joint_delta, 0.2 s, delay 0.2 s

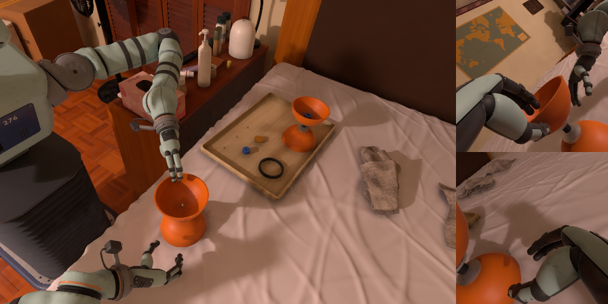R joints 79 42 -52 88 -113 48 -118, 633 41 52, -28 85 -46, 94 13 -33, 48, tips 13 9 105, 17 70 105, 3 70 105. L joints 58 93 -36 135 43 -30 70, 553 174 145, 44 -35 -83, -68 47 -56, 23, tips 13 -22 105, 18 -57 105, 4 -57 105. Torso joints 80. Base. Camera 837 -127 687, -29 61 -74, 85 52 9

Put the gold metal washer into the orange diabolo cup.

R500500500499500500500499t500501500i500500500m500500500 L534555505513564518488501t500500500i500500500m500500500
